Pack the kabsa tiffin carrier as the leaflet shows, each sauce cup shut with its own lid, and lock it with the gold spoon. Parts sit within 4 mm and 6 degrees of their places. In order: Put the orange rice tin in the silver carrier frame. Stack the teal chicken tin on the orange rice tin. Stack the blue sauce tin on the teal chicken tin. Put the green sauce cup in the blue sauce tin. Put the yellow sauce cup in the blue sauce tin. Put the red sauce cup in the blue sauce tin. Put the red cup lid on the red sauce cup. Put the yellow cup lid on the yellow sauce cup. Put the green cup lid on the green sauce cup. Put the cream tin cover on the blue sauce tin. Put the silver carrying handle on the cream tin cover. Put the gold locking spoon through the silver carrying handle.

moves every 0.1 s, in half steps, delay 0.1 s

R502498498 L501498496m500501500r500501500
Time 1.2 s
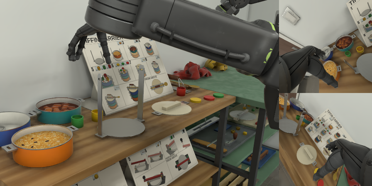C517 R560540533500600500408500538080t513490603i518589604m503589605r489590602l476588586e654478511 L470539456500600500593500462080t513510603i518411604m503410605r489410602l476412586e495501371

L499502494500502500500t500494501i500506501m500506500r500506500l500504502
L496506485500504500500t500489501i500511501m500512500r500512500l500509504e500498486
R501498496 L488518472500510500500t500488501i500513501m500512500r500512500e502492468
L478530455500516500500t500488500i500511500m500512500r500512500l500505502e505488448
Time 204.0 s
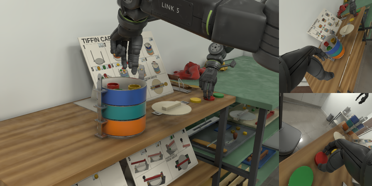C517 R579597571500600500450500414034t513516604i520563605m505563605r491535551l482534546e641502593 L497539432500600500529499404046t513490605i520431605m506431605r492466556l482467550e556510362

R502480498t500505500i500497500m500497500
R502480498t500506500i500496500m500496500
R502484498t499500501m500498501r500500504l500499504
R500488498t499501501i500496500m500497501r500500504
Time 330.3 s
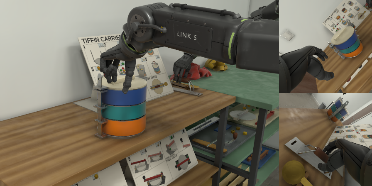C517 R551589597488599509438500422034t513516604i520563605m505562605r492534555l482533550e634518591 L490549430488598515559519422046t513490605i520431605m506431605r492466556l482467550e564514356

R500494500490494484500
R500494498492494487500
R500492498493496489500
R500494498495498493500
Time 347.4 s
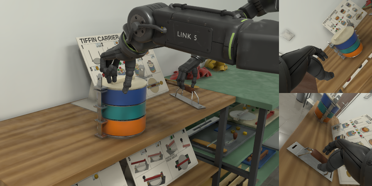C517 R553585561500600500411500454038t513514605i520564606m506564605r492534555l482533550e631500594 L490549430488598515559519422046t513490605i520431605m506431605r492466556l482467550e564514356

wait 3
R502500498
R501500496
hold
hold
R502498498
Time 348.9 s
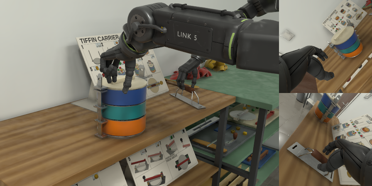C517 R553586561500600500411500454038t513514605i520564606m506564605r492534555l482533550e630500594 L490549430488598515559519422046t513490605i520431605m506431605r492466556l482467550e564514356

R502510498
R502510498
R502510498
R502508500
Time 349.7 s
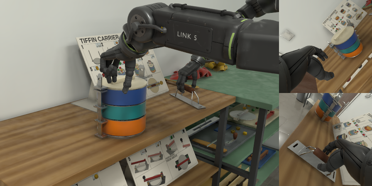C517 R553589561500600500411500454038t513514605i520564606m506564605r492534555l482533550e629501594 L490549430488598515559519422046t513490605i520431605m506431605r492466556l482467550e564514356

hold
Rt500505500i500496500m500497500
Rt500511500i500490500m500491500
Rt500505500i500495500m500495500
Rt501512497i500494498m499494498r500500499
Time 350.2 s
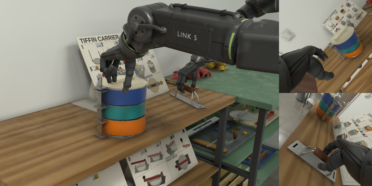C517 R553589561500600500411500454030t513518605i520560606m506561606r492534555l482533550e628501594 L490549430488598515559519422046t513490605i520431605m506431605r492466556l482467550e564514356

Rt500502500i500496500m500497500r500501500
Rt500503500i500496500m500495500r500500501
Rt499496501r500500501
Rt501510497i499496498m500496498r500500499
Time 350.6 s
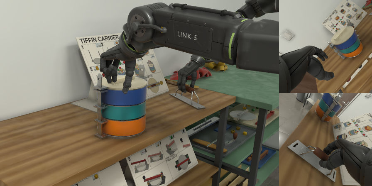C517 R553589561500600500411500454018t513524604i520554606m506555605r492534555l482533550e628501594 L490549430488598515559519422046t513490605i520431605m506431605r492466556l482467550e564514356

Rt502524491i498489496m499490495r500500497l501500498
hold
Rt502522491i499487496m499489496r500500498
Rt501510496m500495498r500500498l500500498
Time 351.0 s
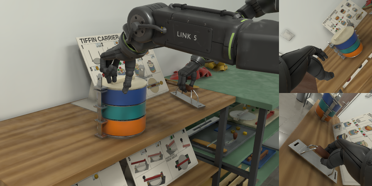C517 R553589561500600500411500454000t514536601i519549604m505548602r492534553l483533548e628501594 L490549430488598515559519422046t513490605i520431605m506431605r492466556l482467550e564514356

Rt500505499i499493498m500497500r500500498
Rt499502500i499497499m500501501r500500498l500500498
Rt499499501i500500501m500503502r500500498l501501498
Rt499497501i501501501m500504502r500500498
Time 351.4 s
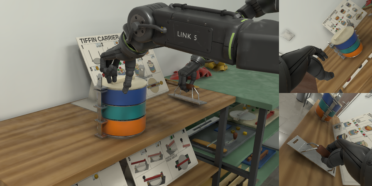C517 R553589561500600500411500454000t513536602i519546603m505545602r492534551l482533546e628501594 L490549430488598515559519422046t513490605i520431605m506431605r492466556l482467550e564514356

R502496498t500497501m500502501l500501499
Rt500497501r500501499
R502494500r500501500l499500501
R502492500r500501501
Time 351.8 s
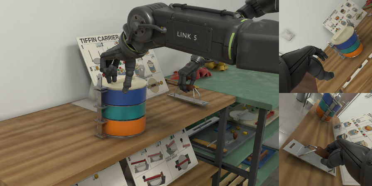C517 R553589561500600500411500454005t512531603i520548605m505549604r492534549l482534545e628501594 L490549430488598515559519422046t513490605i520431605m506431605r492466556l482467550e564514356

R502490498t501499500m500501500r500500502l500500502
R504488499i500500501r500500503l501500502
R502488498
R502488498l500499502
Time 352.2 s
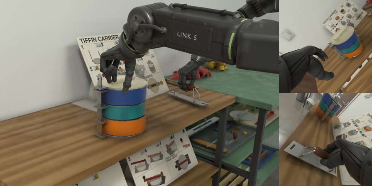C517 R553588561500600500411500454008t512529604i520549605m505550604r492535551l482534546e629501594 L490549430488598515559519422046t513490605i520431605m506431605r492466556l482467550e564514356

R502488498t500501500r500499501
R502488498r500499501
R502488500
R502488500
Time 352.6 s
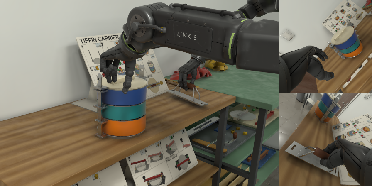C517 R553586561500600500411500454009t513528604i520549606m505550604r492534553l482533548e630500594 L490549430488598515559519422046t513490605i520431605m506431605r492466556l482467550e564514356

R502488498r500500501
R502490498
R502492498l500500501
hold
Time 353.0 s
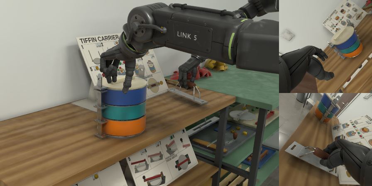C517 R553585561500600500411500454009t512528604i520549606m505550604r492534554l482533548e631500594 L490549430488598515559519422046t513490605i520431605m506431605r492466556l482467550e564514356

hold
hold
hold
hold
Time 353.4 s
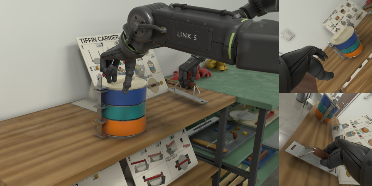C517 R553584561500600500411500454009t512528604i520549606m505550604r492534554l482533549e631500594 L490549430488598515559519422046t513490605i520431605m506431605r492466556l482467550e564514356

hold
hold
hold
hold
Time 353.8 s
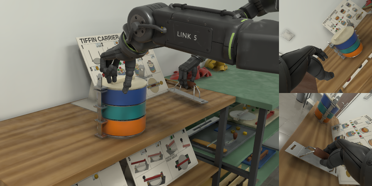C517 R553584561500600500411500454009t512528604i520549606m505550604r492534554l482533549e631500594 L490549430488598515559519422046t513490605i520431605m506431605r492466556l482467550e564514356

hold
hold
hold
hold
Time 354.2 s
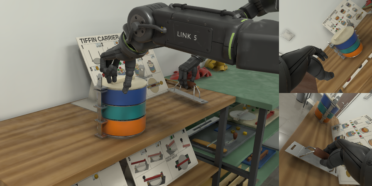C517 R553584561500600500411500454009t512528604i520549606m505550604r492534554l482533549e631500594 L490549430488598515559519422046t513490605i520431605m506431605r492466556l482467550e564514356

hold
hold
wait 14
R502494498
R500492498
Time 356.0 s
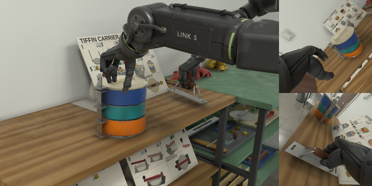C517 R553584561500600500411500454009t512528604i520549606m505550604r492534554l482533549e631500594 L490549430488598515559519422046t513490605i520431605m506431605r492466556l482467550e564514356

R500490498
R498486498500502500500
R498482498
R498476498500504500500
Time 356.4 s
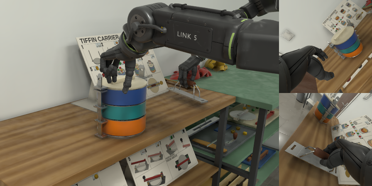C517 R553584561500600500411500454009t512528604i520549606m505550604r492534554l482533549e632500594 L490549430488598515559519422046t513490605i520431605m506431605r492466556l482467550e564514356

R496472497
R497466495502504498500
R493462493500504498500
R491462491500506498500
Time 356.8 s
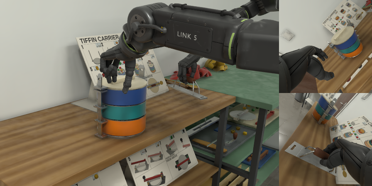C517 R552579561501600500410501456009t512528604i520549606m505550604r492534554l482533549e633499594 L490549430488598515559519422046t513490605i520431605m506431605r492466556l482467550e564514356

R487462490500508500500
R484460488500510500500
R478458487500512500500
R474458484500514500500
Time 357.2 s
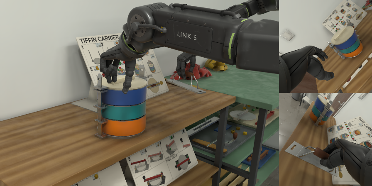C517 R550573559501600500409501460009t512528604i520549606m505550604r492534554l482533549e633498594 L490549430488598515559519422046t513490605i520431605m506431605r492466556l482467550e564514356

R472460482500516500500
R473464480500518500500
R471466478500518500500
R473468478500516500500
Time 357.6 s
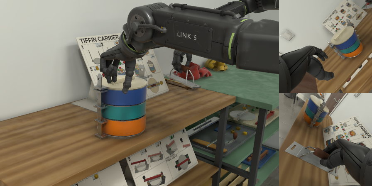C517 R545567557502600500405502468009t512528604i520549606m505550604r492534554l482533549e630497594 L490549430488598515559519422046t513490605i520431605m506431605r492466556l482467550e564514356

R473466478500516500500
R473466480500516500500
R473468480498518500500
R473468480500516500500e460486496
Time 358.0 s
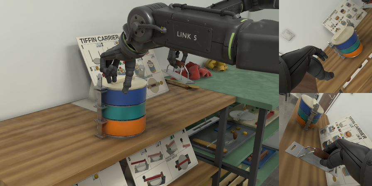C517 R540562553502600500403502477009t512528604i520549606m505550604r492534554l482533549e625496594 L490549430488598515559519422046t513490605i520431605m506431605r492466556l482467550e564514356

R475470480500516498500
R476468481500516500500
R476468481500518500500
R477466479500518500500
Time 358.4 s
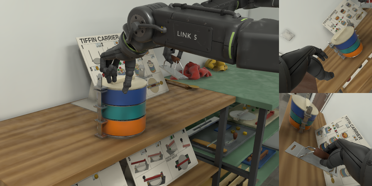C517 R535557550503600499401503487009t512528604i520549606m505550604r492534554l482533549e619494593 L490549430488598515559519422046t513490605i520431605m506431605r492466556l482467550e564514356

R477466479500516500500
R479468479500516500500
R479468479500516500500
R479468479500518500500
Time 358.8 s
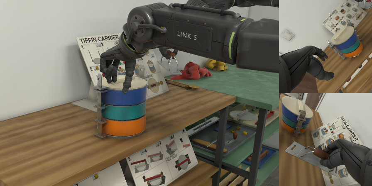C517 R531552547503600499400503496009t512528604i520549606m505550604r492534554l482533549e613493592 L490549430488598515559519422046t513490605i520431605m506431605r492466556l482467550e564514356

R479466477500518500500e462478486
R481466477500516500500 Le496500501
R481466477500516500500
R483464477500516500500
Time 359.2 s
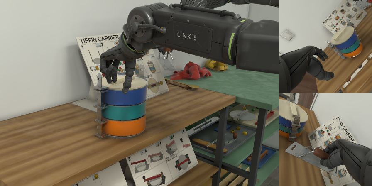C517 R527547543503600498400503507009t512528604i520549606m505550604r492534554l482533549e607490590 L490549430488598515559519422046t513490605i520431605m506431605r492466556l482467550e564514356

R483466477500516500500
R485464480500516500500
R485464480500516502500
R487464480500516502500
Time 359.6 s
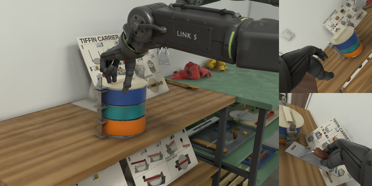C517 R524541539503600498401504516009t512528604i520549606m505550604r492534554l482533549e602486588 L490549430488598515559519422046t513490605i520431605m506431605r492466556l482467550e564513356

R488470482500514500500
R490474484500514500500
R492478487500512500500
R493480489500510500500
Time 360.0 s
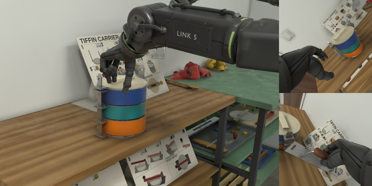C517 R521536537503600498403503524009t512528604i520549606m505550604r492534554l482533549e597484585 L490549430488598515559519422046t513490605i520431605m506431605r492466556l482467550e564513356

R493484491500508500500
R495486491e485486490
R497490494
R501492496500502502500e493482491
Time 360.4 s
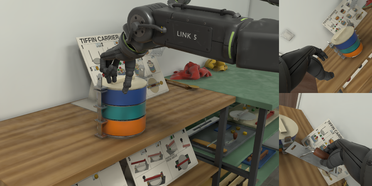C517 R520534535503600497405504530009t512528604i520549606m505550604r492534554l482533549e594482583 L490549430488598515559519422046t513490605i520431605m506431605r492466556l482467550e564513356

hold
hold
hold
hold
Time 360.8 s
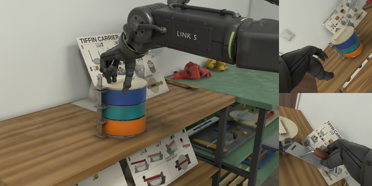C517 R519533534502600497405503531009t512528604i520549606m505550604r492534554l482533549e594480583 L490549430488598515559519422046t513490605i520431605m506431605r492466556l482467550e564513356

hold
hold
hold
hold
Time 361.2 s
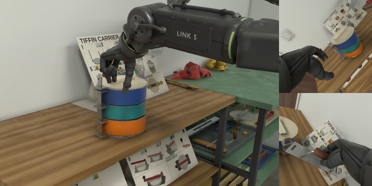C517 R519533534502600497405503531009t512528604i520549606m505550604r492534554l482533549e594480583 L490549430488598515559519422046t513490605i520431605m506431605r492466556l482467550e564513356

hold
hold
R502496498500502500500
R499496494
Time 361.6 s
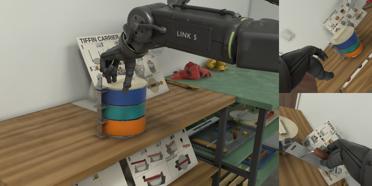C517 R519533534502600497405503531009t512528604i520549606m505550604r492534554l482533549e594480583 L490549430488598515559519422046t513490605i520431605m506431605r492466556l482467550e564513356

R497498492500504500500e486486488
R494498487500504500500
R492498483500506500500e479476479
R491498477500508500500
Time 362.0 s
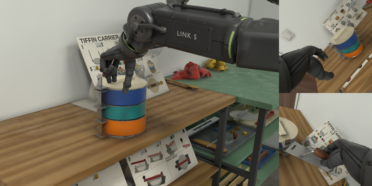C517 R518533533502600497406503533009t512528604i520549606m505550604r492534554l482533549e593478581 L490549430488598515559519422046t513490605i520431605m506431605r492466556l482467550e564513356

R488496472500510500500e468472469
R486494468500512500500e463468462
R483492465500512500500e462460456
R481492463500514500500e463460450
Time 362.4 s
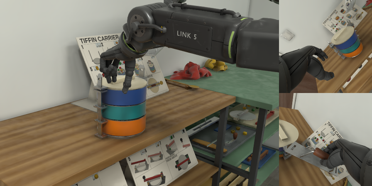C517 R516533529502600497407503538009t512528604i520549606m505550604r492534554l482533549e588474577 L490549430488598515559519422046t513490605i520431605m506431605r492466556l482467550e564513356

R479492461502514502500
R479494461502514502500e463468446
R479494463500514502500e463468446
R481496465500514500500
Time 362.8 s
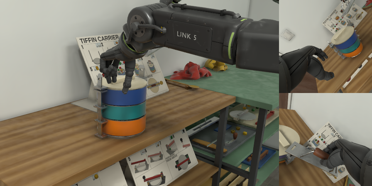C517 R512532522502600497411503545009t512528604i520549606m505550604r492534554l482533549e581468569 L490549430488598515559519422046t513490605i520431605m506431605r492466556l482467550e564514356

R481496465500514500500
R481498463500514500500e467484445
R479496463500514502500e470478439
R479496461500514502500
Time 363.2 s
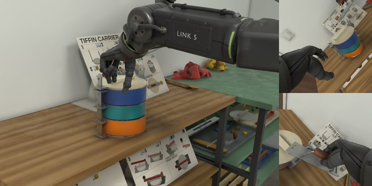C517 R508532515502600497415503553009t512528604i520549606m505550604r492534554l482533549e576465560 L490549430488598515559519422046t513490605i520431605m506431605r492466556l482467550e564513356

R481494461500512502500
R481496461500512500500e471498447
R481496461500512500500e474492442
R482498459500512500500e475488434
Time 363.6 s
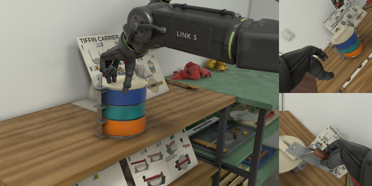C517 R504531509501600497419503559009t512528604i520549606m505550604r492534554l482533549e571462551 L490549429488598515559519422046t513490605i520431605m506431605r492466556l482467550e564513356

R482498457500512502500
R480496459500512502500
R479498461500512502500
R479500461500512500500
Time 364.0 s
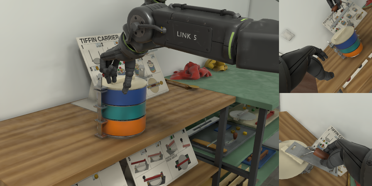C517 R500531502501600497424503564009t512528604i520549606m505550604r492534554l482533549e567461541 L490549429488598515559519422046t513490605i520431605m506431605r492466556l482467550e564513356

R480500459500512500500e478514442
R480500457500512502500
R480500457500512502500
R482502459500512502500
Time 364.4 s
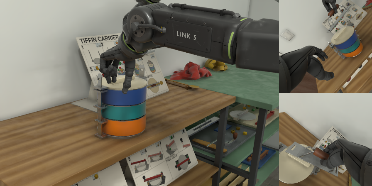C517 R496532494501600497429503570009t512528604i520549606m505550604r492534554l482533549e564463532 L490549430488598515559519422046t513490605i520431605m506431605r492466556l482467550e564513356

R483504463500510502500
R484506469500510502500e481536461
R485508476
R487508480500506500500
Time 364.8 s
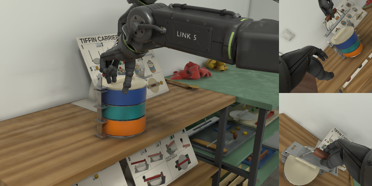C517 R492533488501600497433503574009t512528604i520549606m505550604r492534554l482533549e561467524 L490549429488598515559519422046t513490605i520431605m506431605r492466556l482467550e564513356

R490508484500506500500
R495508489
R499506496
R500504500
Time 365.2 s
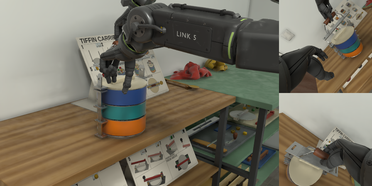C517 R490535485501600497436503577009t512528604i520549606m505550604r492534554l482533549e559471520 L490549429488598515559519422046t513490605i520431605m506431605r492466556l482467550e564513356

R502504502
hold
hold
R504498503
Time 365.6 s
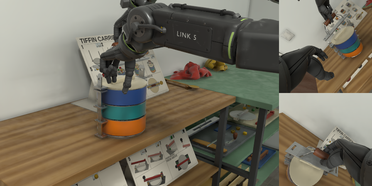C517 R490536484501600497436503577009t512528604i520549606m505550604r492534554l482533549e559472519 L490549430488598515559519422046t513490605i520431605m506431605r492466556l482467550e564513356

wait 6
R504496503
hold
hold
hold
R503498505
R503500505498500502500
R504502503
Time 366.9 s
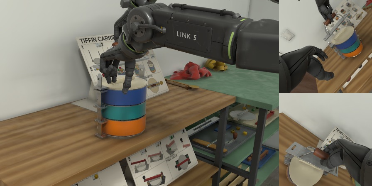C517 R490536485501600497436503577009t512528604i520549606m505550604r492534554l482533549e559472519 L490549430488598515559519422046t513490605i520431605m506431605r492466556l482467550e564513356

R504502503e495514505
R504504503
R504504503498500500500
R504506501
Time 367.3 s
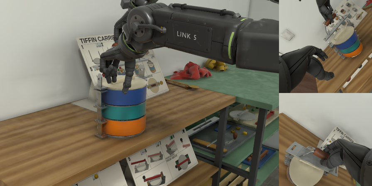C517 R490536485500600496436503577009t512528604i520549606m505550604r492534554l482533549e558473521 L490549430488598515559519422046t513490605i520431605m506431605r492466556l482467550e564513356

R504506501498498502500
R502506502
R502506502
R504504503498500500500e495516503
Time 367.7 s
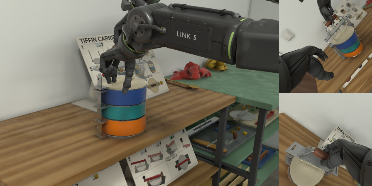C517 R490538485500600495436504576009t512528604i520549606m505550604r492534554l482533549e558474521 L490549430488598515559519422046t513490605i520431605m506431605r492466556l482467550e564513356

R504504501
R504502501
R502500500
R502498500500500502500
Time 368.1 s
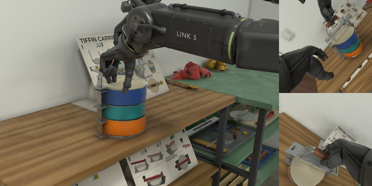C517 R490539485500600494436504576009t512528604i520549606m505550604r492534554l482533549e558476522 L490549430488598515559519422046t513490605i520431605m506431605r492466556l482467550e564513356

hold
hold
hold
R504498503
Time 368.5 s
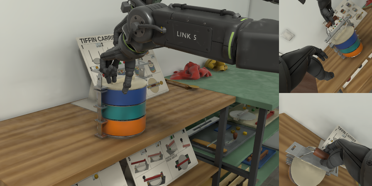C517 R489539484500600494436504576009t512528604i520549606m505550604r492534554l482533549e558476522 L490549429488598515559519422046t513490605i520431605m506431605r492466556l482467550e564513356

R504500501
hold
R504502501
R504504501
